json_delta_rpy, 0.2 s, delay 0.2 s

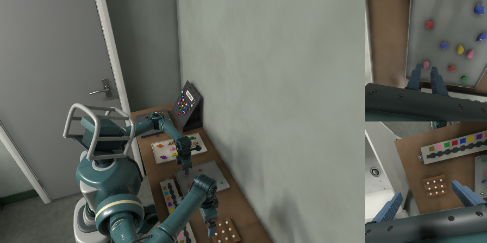R 353 -326 237, 0 0 -100, 0 100 0, 110. L 402 74 49, 0 0 -100, -5 -100 0, 22. Base. Camera 157 -792 1124, 21 75 -63, 95 -31 -5

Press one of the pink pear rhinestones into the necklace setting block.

{"left": {"position": {"x": -0.1, "y": 0.0, "z": -8.7}}}
